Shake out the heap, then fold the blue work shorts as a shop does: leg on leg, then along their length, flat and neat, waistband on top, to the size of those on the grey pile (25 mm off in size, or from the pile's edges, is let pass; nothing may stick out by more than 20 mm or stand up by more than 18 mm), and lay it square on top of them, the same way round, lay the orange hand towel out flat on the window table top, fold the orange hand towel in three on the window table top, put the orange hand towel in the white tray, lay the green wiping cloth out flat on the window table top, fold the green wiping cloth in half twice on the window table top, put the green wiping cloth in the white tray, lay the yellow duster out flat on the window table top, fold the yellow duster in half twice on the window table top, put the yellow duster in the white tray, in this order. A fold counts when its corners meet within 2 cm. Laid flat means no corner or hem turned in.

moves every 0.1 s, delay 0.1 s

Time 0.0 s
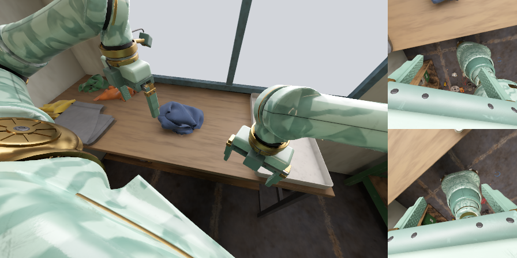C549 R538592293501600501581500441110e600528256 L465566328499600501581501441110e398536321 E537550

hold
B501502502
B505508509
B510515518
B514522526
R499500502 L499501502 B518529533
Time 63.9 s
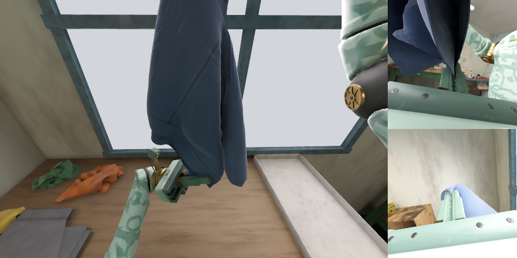C531 R509442328404478482482499598003e572513300 L513568308586457474471500404004e453615256 E500532

hold
hold
hold
hold
hold
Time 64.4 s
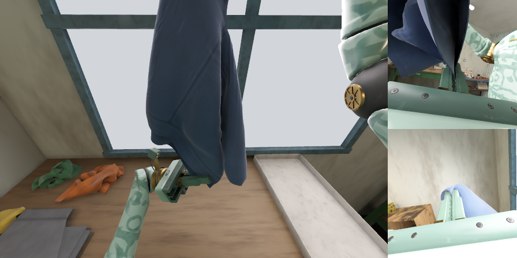C531 R509442328404478482482499598003e572513300 L513568308586457474471500404004e453615256 E500532

hold
hold
hold
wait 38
R500499499499500500500
L499499499
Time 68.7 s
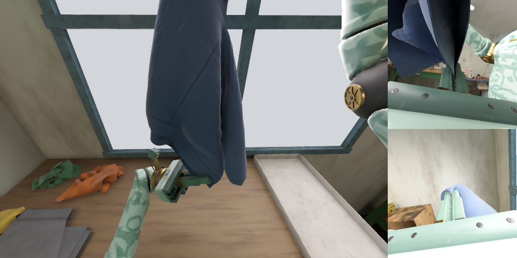C531 R509442328404478482482499598003e572513300 L513568308586457474471500404004e453615256 E500532

Re499500501 L499497499e494497501
L499495500e491494501
R499500499e501500501 L500493499e491492501
Re502500501 L500491499e493491501
Re502500501 L500490499e494489501
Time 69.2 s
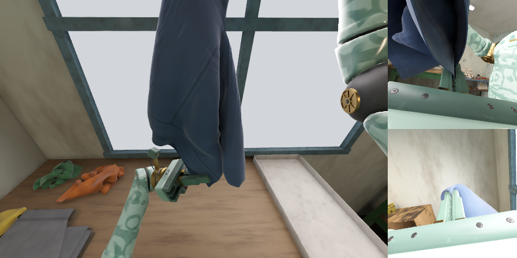C531 R509444329404478482482500598003e572515301 L512568309586457474471500404004e450615257 E500532

Re502500501 L500488499e495487500
R500500499e502499500 L500487499e495486500
Re502499500 L500485499e495484501
Re503499500 L500484500e495483501
Re503499499 L500483500e496481500
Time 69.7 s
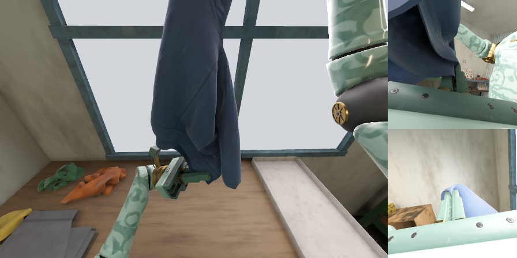C531 R509450331404478482482500598003e573522304 L512568311587457474471500404004e447614260 E500532

Re503498499 L500482499e496480500
Re502498499 L500480499e496479500
Re502498499 L500480499e497478500
Re502497498 L500479499e497477500
Re503497498 L500478499e497477500
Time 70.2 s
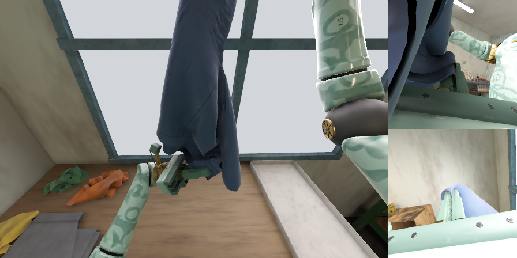C531 R509460334404478482482500598003e575531306 L512568314586457474471500404004e445613263 E500532

Re503497497 L499478499e497477500
Re502497497 L499477500e498477500
Re502497497 L500477500e498477501
Re502496497 L500476499e498477501
Re502496496 L500476499e498477500
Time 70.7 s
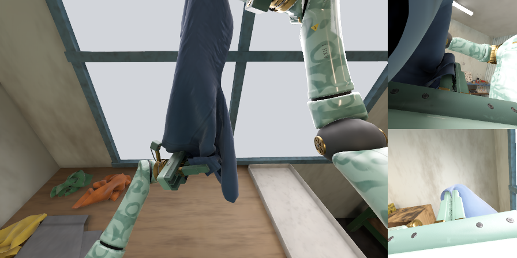C531 R509472337404478482482500598003e577541307 L512567316586457474471500404004e443612266 E500532

Re501496496 L500477499e498477500
Re501496496 L500478499e498477500
Re501495496 L500479500e499477500
Re502495495 L500479500e499477500
R500499499e502495495 L500478499e499477500
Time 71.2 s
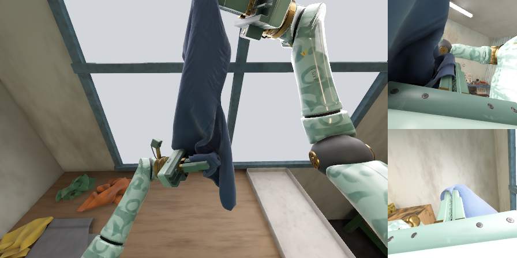C531 R509483339404478482482500598003e578551307 L512567318587457474471500404004e442611268 E500532

Re501495495 L500477499e499477500
Re501495495 L500478499e499478500
Re501495495 L500480499e499479500
Re501494495 L500481500e499479500
Re500494495 L500481500e499479499
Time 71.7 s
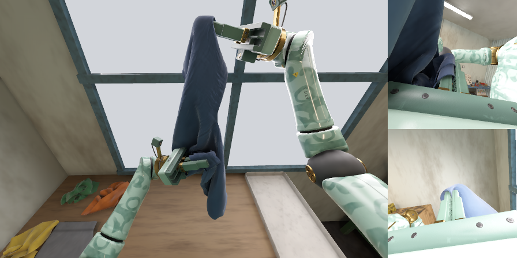C531 R509494340404478482482500598003e579560306 L512567320586457474471500404004e442610269 E500532

Re500494495 L500482499e499479499
Re500493494 L500483499e499479498
Re501493495 L500484499e500481499
Re500494496 L500485499e500484499
R500499499e500495497 L500487499e499487500
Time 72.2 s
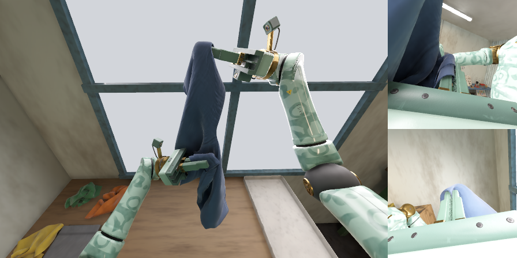C531 R509505341404478482482500598003e579568304 L512569321587457474471500404004e441610270 E500532

Re500495497 L500488500e499489500
Re500496498 L500490500e499490500
L500491499
R500498499e499497499 L500493499e499494500
L500494499
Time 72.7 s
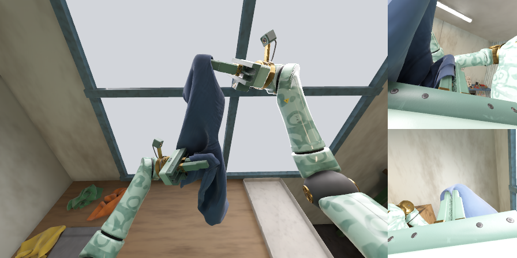C531 R509511341404478482482500598003e579571302 L512569321587457474471500404004e441610270 E500532

hold
hold
L500498500
hold
hold
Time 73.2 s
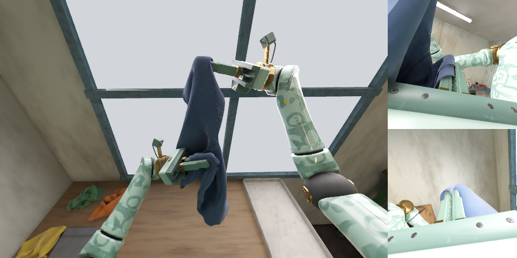C531 R509511341404478482482500598003e579572302 L512568321587457474471500404004e441609271 E500532

hold
hold
hold
hold
hold
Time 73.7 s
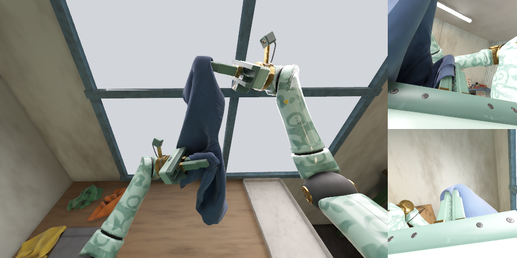C531 R509511341404478482482500598003e579572302 L512568321587457474471500404004e441609271 E500532

hold
hold
hold
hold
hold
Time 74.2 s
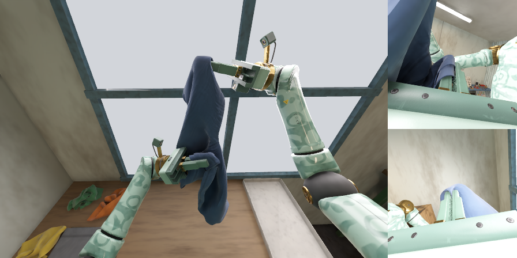C531 R509511341404478482482500598003e579572302 L512568321587457474471500404004e441609271 E500532

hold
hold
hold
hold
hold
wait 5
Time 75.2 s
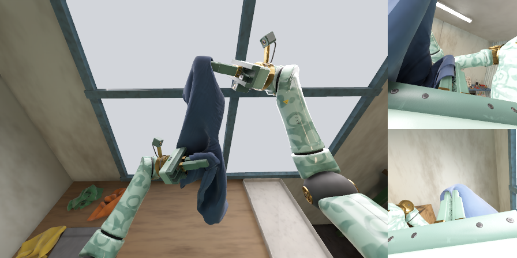C531 R509511341404478482482500598003e579572302 L512568321587457474471500404004e441609271 E500532

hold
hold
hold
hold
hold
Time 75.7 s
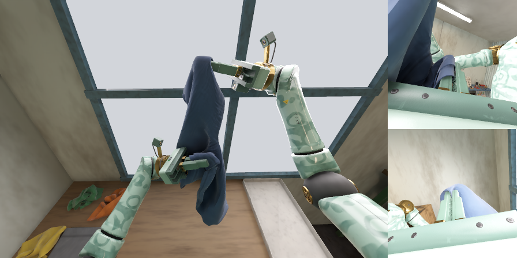C531 R509511341404478482482500598003e579572302 L512568321587457474471500404004e441609271 E500532

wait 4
L500500499500500500503
hold
L500499499500500500495
hold
hold
hold
